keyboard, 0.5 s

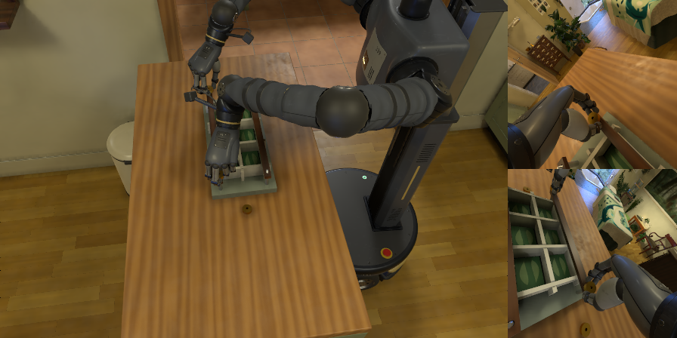R -137 839 962, 0 100 0, -63 0 -78, 18, tips 17 29 125, 24 60 125, 7 63 125, -10 42 56, -22 42 51. L -93 840 636, -1 100 1, 25 -1 97, 18, tips 16 -30 124, 24 -61 125, 6 -64 125, -10 -43 56, -22 -42 51. Base. Camera 930, 0 79 61, 100 0 0

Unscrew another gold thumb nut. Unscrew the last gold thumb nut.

R> d1 f1 e21 z7 thumb 4 -18 4 index 1 8 1 middle 1 9 2 L> e21 z7 thumb 2 15 3 index 1 -9 2 middle 1 -11 3
